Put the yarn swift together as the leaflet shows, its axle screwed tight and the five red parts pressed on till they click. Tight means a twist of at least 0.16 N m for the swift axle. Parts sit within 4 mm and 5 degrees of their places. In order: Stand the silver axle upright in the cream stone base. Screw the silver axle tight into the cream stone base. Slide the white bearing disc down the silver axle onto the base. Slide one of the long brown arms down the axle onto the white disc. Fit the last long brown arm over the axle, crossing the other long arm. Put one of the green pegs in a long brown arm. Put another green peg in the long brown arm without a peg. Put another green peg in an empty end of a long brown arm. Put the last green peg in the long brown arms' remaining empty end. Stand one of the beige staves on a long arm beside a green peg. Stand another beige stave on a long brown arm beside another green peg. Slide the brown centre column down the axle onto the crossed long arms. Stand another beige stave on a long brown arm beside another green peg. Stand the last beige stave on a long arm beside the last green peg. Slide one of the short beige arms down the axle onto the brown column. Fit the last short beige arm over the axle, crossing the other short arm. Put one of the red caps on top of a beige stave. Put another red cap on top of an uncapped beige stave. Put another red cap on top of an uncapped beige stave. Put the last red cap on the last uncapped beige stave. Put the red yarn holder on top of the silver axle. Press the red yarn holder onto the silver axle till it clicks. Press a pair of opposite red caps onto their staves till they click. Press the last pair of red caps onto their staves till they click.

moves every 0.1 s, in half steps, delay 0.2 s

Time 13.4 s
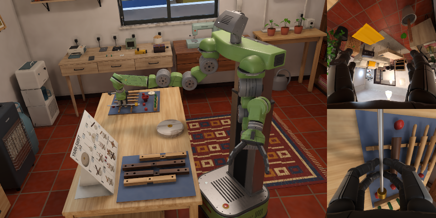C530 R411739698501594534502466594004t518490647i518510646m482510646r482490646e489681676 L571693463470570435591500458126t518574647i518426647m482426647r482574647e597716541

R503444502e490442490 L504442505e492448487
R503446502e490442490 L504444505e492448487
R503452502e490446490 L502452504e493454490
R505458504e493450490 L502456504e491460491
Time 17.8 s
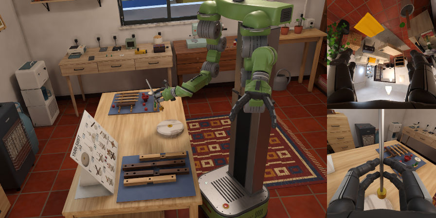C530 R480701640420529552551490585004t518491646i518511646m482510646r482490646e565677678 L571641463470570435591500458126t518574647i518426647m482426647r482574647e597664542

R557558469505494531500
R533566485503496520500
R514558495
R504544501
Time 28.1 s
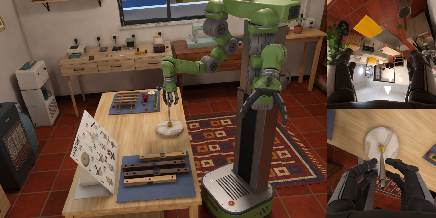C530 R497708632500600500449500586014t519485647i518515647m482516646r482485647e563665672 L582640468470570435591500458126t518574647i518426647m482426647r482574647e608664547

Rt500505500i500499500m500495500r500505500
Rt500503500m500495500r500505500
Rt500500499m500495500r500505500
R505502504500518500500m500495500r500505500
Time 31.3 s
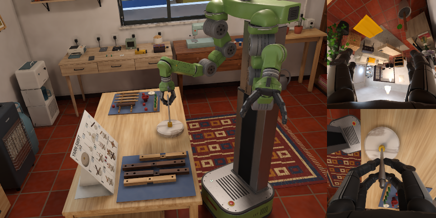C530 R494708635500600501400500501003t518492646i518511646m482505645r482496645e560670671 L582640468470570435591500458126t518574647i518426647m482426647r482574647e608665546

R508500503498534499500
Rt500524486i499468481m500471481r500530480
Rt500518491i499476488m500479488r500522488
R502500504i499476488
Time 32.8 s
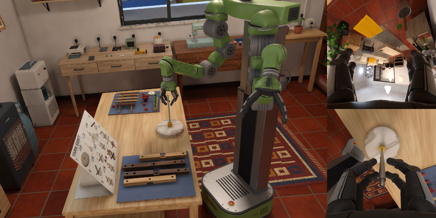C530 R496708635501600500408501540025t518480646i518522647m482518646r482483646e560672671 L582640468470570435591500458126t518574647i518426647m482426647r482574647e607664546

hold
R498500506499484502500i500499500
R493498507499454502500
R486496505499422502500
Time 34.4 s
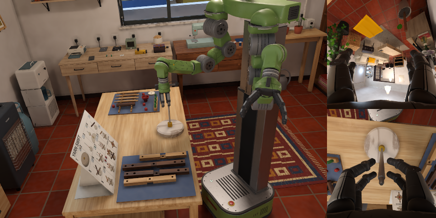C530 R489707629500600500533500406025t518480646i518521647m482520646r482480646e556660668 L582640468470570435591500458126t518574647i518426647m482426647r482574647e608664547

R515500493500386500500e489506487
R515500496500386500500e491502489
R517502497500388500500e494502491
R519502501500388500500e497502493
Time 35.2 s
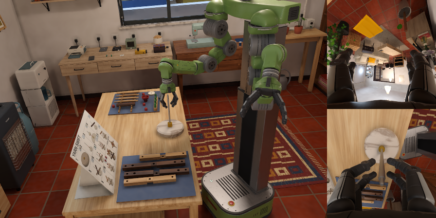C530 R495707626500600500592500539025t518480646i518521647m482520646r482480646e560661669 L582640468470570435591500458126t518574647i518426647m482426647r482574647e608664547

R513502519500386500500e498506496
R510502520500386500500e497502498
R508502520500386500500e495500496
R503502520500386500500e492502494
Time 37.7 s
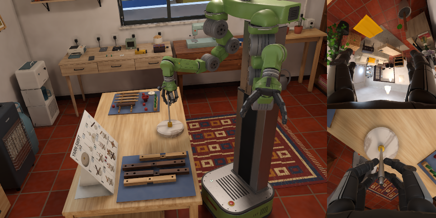C530 R497707634500600500435500576009t518487647i518512646m482508646r482493647e564662672 L582640468470570435591500458126t518574647i518426647m482426647r482574647e608664547

R510502490500598500500t500516493i500478490m500480489r500520488
R507502487499608502500t500524487i500467480m500468478r500532477
R502502487499612502500t500525486i500465478m500466476r500534476
R498502486500612500500
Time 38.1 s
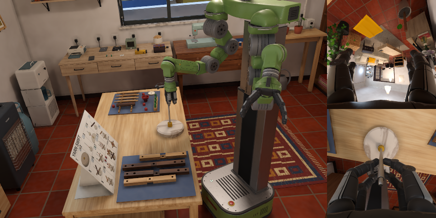C530 R498708631500600500495500600004t518490646i518510646m482506645r482496645e563666671 L582640468470570435591500458126t518574647i518426647m482426647r482574647e608664547

R495502486500612500500m500467477e470506476
R491502489500614500500t501524486e472498477
R489502492497614500500e474498479
R486502495499612502500e472500480
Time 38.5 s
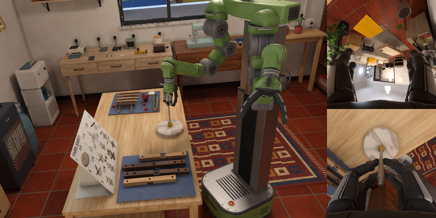C530 R497708627500600500569500572003t518490645i518509645m482505645r482496645e560668669 L583640468470570435591500458126t518574647i518426647m482426647r482574647e608664547

R484502498500612500500e472498480
R484500501500614500500e474496481
R484500506500612500500e474498484
R486500509500612500500e476500485
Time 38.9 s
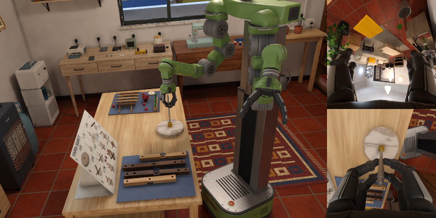C530 R493708625500600500599500490003t518490645i518509645m482505645r482496645e557667667 L582640468470570435591500458126t518574647i518426647m482426647r482574647e608664547

R486500512500612500500e478500486
R489500515499614502500e481498489
R492500519499614502500e481502489
R496500519500614500500e484502491
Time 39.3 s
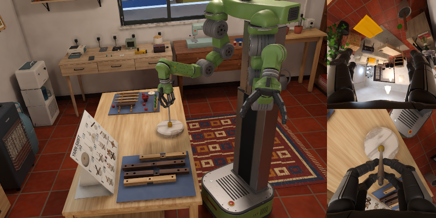C530 R489708627499600500561500421003t518490645i518509645m482505645r482496645e555667667 L582640468470570435591500458126t518574647i518426647m482426647r482574647e608664547

R499500522500612500500e487498493
R502500521500614500500e491496496
R506500522500614500500e494500495
R510500520500612500500e495500496
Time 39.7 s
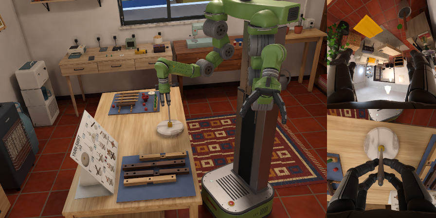C530 R488708630500600501494500400003t518490645i518509645m482505645r482496645e555668668 L582640468470570435591500458126t518574647i518426647m482426647r482574647e608664547

R513500519500612500500e498498499
R516500516498614499500e500498497
R519502514498614499500e500500497
R520500510500612500500e501502498
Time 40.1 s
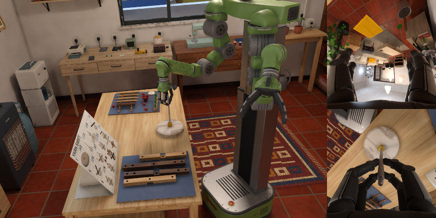C530 R490708634500600500418500443003t518490645i518509645m482505645r482496645e558668670 L582640468470570435591500458126t518574647i518426647m482426647r482574647e608664547

R523500506500612500500
R520500502500606500500
R517500500498594499500
R513500499498566499500
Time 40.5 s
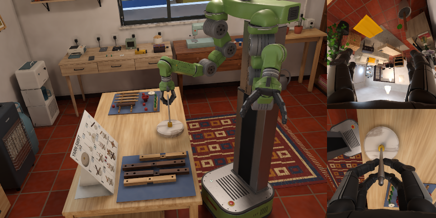C530 R494708635500600501400500509003t518490645i518509645m482505645r482496645e560670671 L582640468470570435591500458126t518574647i518426647m482426647r482574647e608664547

R507500500500532500500
hold
hold
Rt500518491i499473484m500474484r500526484
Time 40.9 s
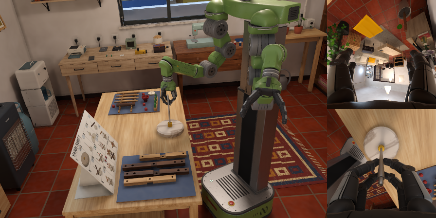C530 R495708635500600501408500539003t518490645i518509645m482505645r482496645e560672671 L582640468470570435591500458126t518574647i518426647m482426647r482574647e608664547

Rt500506498i500490496m500490496r500510496
Rt500499500i500501500m500501500r500499500
Rt500499500m500501500
Rt500499499i500501499m500501499r500499499
Rt500498499i500501499m500501499r500499499
Rt500494500i500505500m500507500r500493500
Rt501491501i500509501m500511501r500488501
Rt501494501i500507501m500510501r500488501
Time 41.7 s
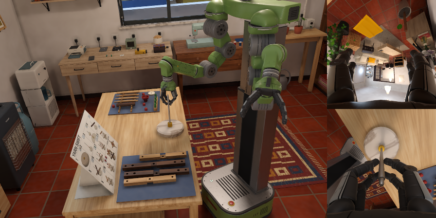C530 R495708635500600501408500538010t518487645i518513646m482508645r482493645e560672671 L582640468470570435591500458126t518574647i518426647m482426647r482574647e608664547

Rm500507501
R502502504498494499500
R496500505497468500500
R491496506499438502500
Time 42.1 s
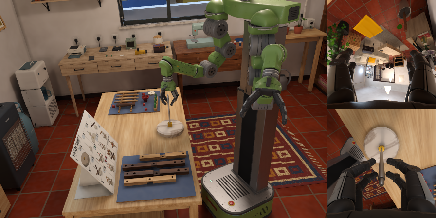C530 R495708635500600501407500538024t519480646i518520646m482519646r482481646e560672671 L582640468470570435591500458126t518574647i518426647m482426647r482574647e608664547

R489496505500412500500
R488500503500396500500
R486502499500388500500e479472488 Le493502485
R485502497500388500500
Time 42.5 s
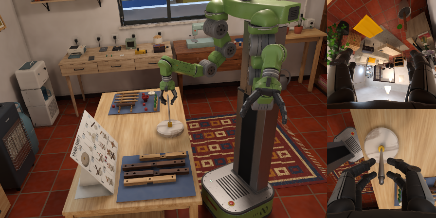C530 R493707635501600500401501490025t519480646i518520646m482520647r482480646e559669670 L582640468470570435591500458126t518574647i518426647m482426647r482574647e608664547

R487500493500388500500
R490502490497388500500
R494500488497388500500
R497500488499386502500
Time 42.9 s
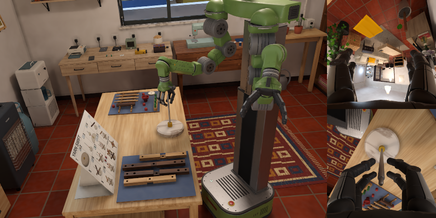C530 R489707632501600500447501415025t519480646i518520646m482520647r482480646e557663669 L582640468470570435591500458126t518574647i518426647m482426647r482574647e608665546

R499500487500386500500
R505502486500388500500
R508500486500388500500e487498483
R510502490499388502500e489506485
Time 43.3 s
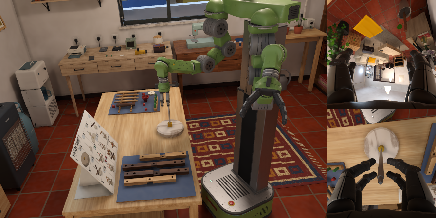C530 R489707629501600501516500401025t519480646i518520646m482520647r482480646e556660668 L582640468470570435591500458126t518574647i518426647m482426647r482574647e608664546

R513500492499388502500e492506487
R516500494500388500500e494502488
R518500498500388500500e494504488
R519502501500386500500e496502492 Le494500491
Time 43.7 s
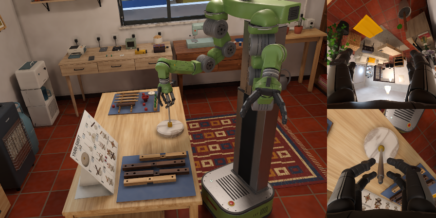C530 R491707626500600500582501443025t519480646i518520646m482520647r482480646e557661668 L582640468470570435591500458126t518574647i518426647m482426647r482574647e607665546

R519502504500386500500e497504493
R518500506500388500500e497504493
R519504511500388500500e498506496
R517502514500386500500e500504497
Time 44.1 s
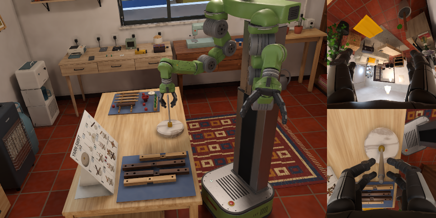C530 R495707626499600500595500531025t519480646i518520646m482520647r482480646e560662669 L582640468470570435591500458126t518574647i518426647m482426647r482574647e608664547

R516502516500386500500e500502497
R512502518500388500500e497502498
R508502520500388500500e495504496
R506502522501388498500e494504495
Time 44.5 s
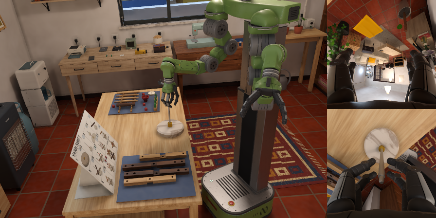C530 R498707628499600500552500586025t519480646i518520646m482520647r482480646e563662671 L582640468470570435591500458126t518574647i518426647m482426647r482574647e607664546

R502500521500386500500e490500493
R498502520500388500500e487498493
R496502519500400500500e486496492
R496502516500418500500e483500490
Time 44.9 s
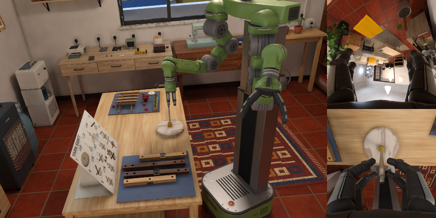C530 R498707631500600500473500596025t519480646i518520646m482520647r482480646e564663672 L582640468470570435591500458126t518574647i518426647m482426647r482574647e607664546

R497500510500452500500e483502490
R501502506500482500500
R502500504
hold
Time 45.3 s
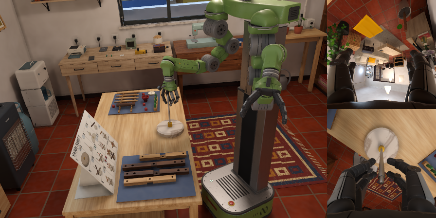C530 R497707633500600500432500573025t519480646i518520646m482520647r482480646e564663672 L582640468470570435591500458126t518574647i518426647m482426647r482574647e607664546

Rt500502500i500497500m500497500r500502500
Rt500504500i500495500m500495500r500504500
Rt500504500m500495500r500504500
Rt500504500i500495500m500495500r500504500
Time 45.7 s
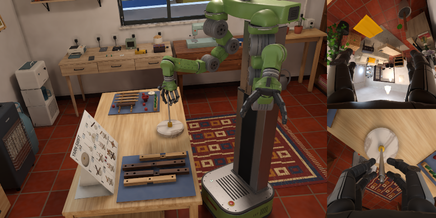C530 R497707633500600500432500573019t519482646i518517647m482517647r482482646e564663672 L582640468470570435591500458126t518574647i518426647m482426647r482574647e607664546

R502502504t500504500i500495500m500495500r500504500
Rt500504500i500495500m500495500r500504500
Rt500504500i500495500m500495500r500504500
Rt500504500i500499500m500495500r500504500
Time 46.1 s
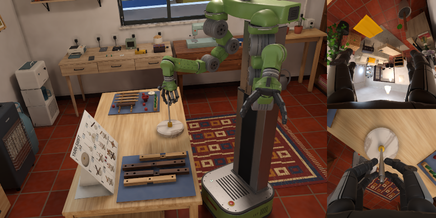C530 R497707633500600500432500573009t519487646i518513647m482511647r482487646e564663672 L582640468470570435591500458126t518574647i518426647m482426647r482574647e607664546

Rt500504500m500495499r500504500
Rt500499500i500500499m500495500r500504500
R502502504500504500500r500505500
R504504501501532498500r500505500
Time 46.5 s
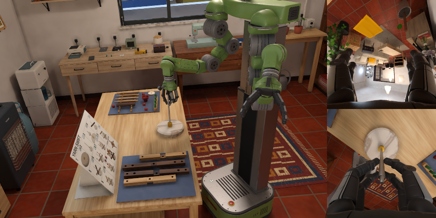C530 R497707633500600500432500573008t519489647i518513647m482506646r482491646e564663672 L582640468470570435591500458126t518574647i518426647m482426647r482574647e607664546

R507506497500564497500t500505498i500493497m500493496r500506497
R507504490498590499500t500516493i500479490m500479488r500520489
R507502487500604500500t500524487i500467481m500467478r500531479
R503502485500610500500t500525486i500465478m500465475r500534476
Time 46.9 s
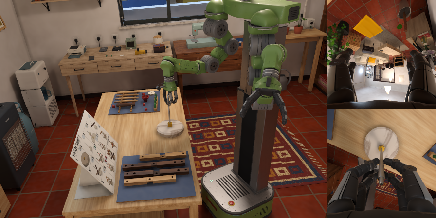C530 R498707632501600500465501594005t519490646i518511646m482504646r482493646e563665672 L582640468470570435591500458126t518574647i518426647m482426647r482574647e607664546

R501502486500614500500e475510480
R497500488500614500500e475502480
R494500488500614500500e475498480
R493500490500614500500e475500480
